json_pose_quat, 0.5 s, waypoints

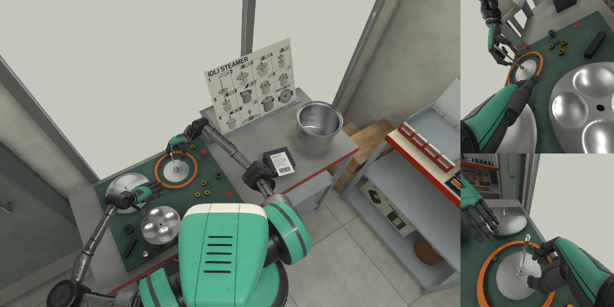R 638 -69 78, -27 27 -93, 71 70 0, 32, tips 15 22 125, 24 69 126, 6 69 125, -10 40 66, -22 39 60. L 497 138 55, -4 7 -100, -50 86 8, 28, tips 56 -104 74, 26 -140 101, 4 -154 102, -17 -145 98, -39 -120 89. Base. Camera -116 91 1252, 46 -28 -84, -52 -86 0
{"right": {"position": [0.638, -0.069, 0.078], "rotation": [0.177, -0.378, -0.906, -0.073], "gripper": 0.032, "thumb": [0.015, 0.022, 0.125], "index": [0.024, 0.069, 0.126], "middle": [0.006, 0.069, 0.125], "ring": [-0.010, 0.040, 0.066], "little": [-0.022, 0.039, 0.060]}, "left": {"position": [0.497, 0.138, 0.055], "rotation": [0.010, 0.260, -0.965, -0.041], "gripper": 0.028, "thumb": [0.056, -0.104, 0.074], "index": [0.026, -0.140, 0.101], "middle": [0.004, -0.154, 0.102], "ring": [-0.017, -0.145, 0.098], "little": [-0.039, -0.120, 0.089]}, "base": [0.000, 0.000, 0.000]}

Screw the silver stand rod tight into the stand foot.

{"right": {"position": [0.636, -0.071, 0.054], "rotation": [0.170, -0.398, -0.898, -0.077], "gripper": 0.027, "thumb": [0.015, 0.025, 0.124], "index": [0.024, 0.068, 0.125], "little": [-0.021, 0.039, 0.060]}, "left": {"index": [0.027, -0.143, 0.097], "middle": [0.005, -0.153, 0.102], "ring": [-0.018, -0.144, 0.098], "little": [-0.040, -0.123, 0.085]}}
